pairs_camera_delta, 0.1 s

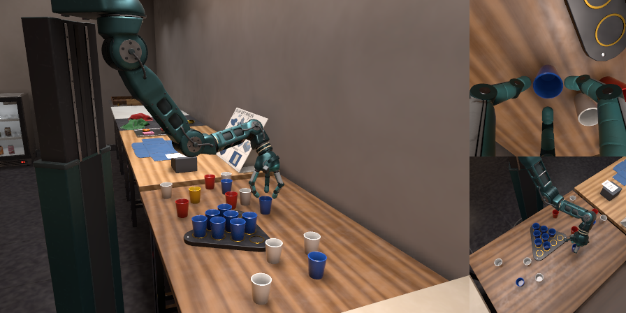R 118 136 1339, -1 96 27, -79 -18 59, 55, tips 0 -36 152, 31 18 152, -31 18 152. Base. Camera 1352, 1 -96 -27

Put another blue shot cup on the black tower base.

position x=+0 y=+15 z=+3 rotation rx=+0.0 ry=+0.0 rz=+0.0 grip=+7 thumb thumb_x=+0 thumb_y=-3 thumb_z=+0 index index_x=+3 index_y=+2 index_z=+0 middle middle_x=-3 middle_y=+2 middle_z=+0 | base forward=+0 left=+0 turn_left=+0.0
